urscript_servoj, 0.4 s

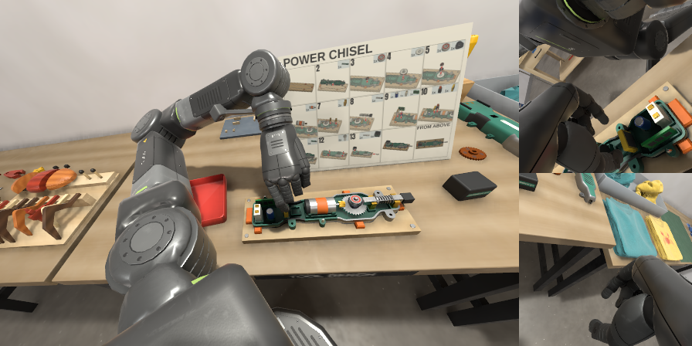R joints 108 68 -58 125 -95 97 -139, 432 -274 154, 2 -9 -100, 98 20 0, 18, tips 15 24 124, 15 70 125, 6 43 74, -10 41 66, -22 39 59. L joints 98 82 -63 129 143 -91 -74, 270 242 87, 7 -13 -99, 61 79 -6, 23, tips 15 -20 124, 15 -73 125, 6 -43 71, -10 -40 62, -22 -40 56. Torso joints 162. Base. Head 54 39. Camera 140 70 382, 32 63 -71, 80 -58 -16
servoj([1.8928, 1.1926, -1.0183, 2.1865, -1.6581, 1.6851, -2.4234]) # right
rq_move(208) # right
set_thumb([0.015, 0.024, 0.124]) # right
set_index([0.015, 0.070, 0.125]) # right
set_middle([0.006, 0.043, 0.074]) # right
set_ring([-0.010, 0.041, 0.066]) # right
set_little([-0.022, 0.039, 0.059]) # right
servoj([1.7068, 1.4268, -1.0941, 2.2495, 2.4895, -1.5850, -1.2832]) # left
rq_move(195) # left
set_thumb([0.015, -0.020, 0.124]) # left
set_index([0.015, -0.073, 0.125]) # left
set_middle([0.006, -0.043, 0.071]) # left
set_ring([-0.010, -0.040, 0.062]) # left
set_little([-0.022, -0.040, 0.056]) # left
set_torso([0.162])
set_base([0.000, 0.000, 0.0000])
set_head([0.9492, 0.6813])

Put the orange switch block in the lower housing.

servoj([1.8914, 1.1932, -1.0190, 2.1869, -1.6588, 1.6839, -2.4235]) # right
rq_move(209) # right
set_thumb([0.014, 0.024, 0.124]) # right
set_middle([0.006, 0.044, 0.074]) # right
set_ring([-0.010, 0.041, 0.065]) # right
servoj([1.7445, 1.4247, -1.1170, 2.2417, 2.5032, -1.5939, -1.2771]) # left
rq_move(194) # left
set_thumb([0.015, -0.020, 0.125]) # left
set_index([0.015, -0.073, 0.126]) # left
set_middle([0.006, -0.043, 0.074]) # left
set_ring([-0.010, -0.040, 0.065]) # left
set_little([-0.021, -0.038, 0.059]) # left
set_base([0.000, 0.000, 0.0001])
